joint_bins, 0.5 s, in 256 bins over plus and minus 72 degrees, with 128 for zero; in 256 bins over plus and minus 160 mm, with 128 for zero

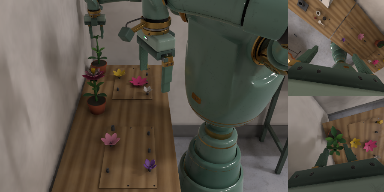R joints 63 86 -69 52 -117 97 52, 311 -741 227, -3 -2 -100, -90 44 1, 48. L joints 137 37 -111 98 160 -112 93, 436 180 488, 0 0 -100, 0 -100 0, 110. Torso joints 384. Base. Camera 736 739 858, -36 -74 -56, -90 43 1

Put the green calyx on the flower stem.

126 127 127 127 131 125 129 94 128 128 128 128 128 128 128 255 128 128 128 128
